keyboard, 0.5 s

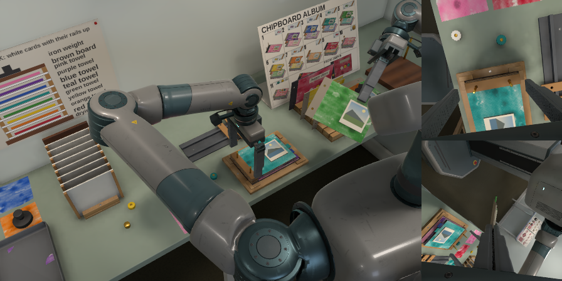R 364 716 798, -52 52 -67, 0 -79 -61, 1. L 43 893 754, 0 100 0, -47 0 88, 128. Camera 966, -5 73 68, 100 7 0

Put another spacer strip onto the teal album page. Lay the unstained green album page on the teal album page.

R> a25 f60 s58 k29 e20 j7 x1 L> d51 r110 s2 e21
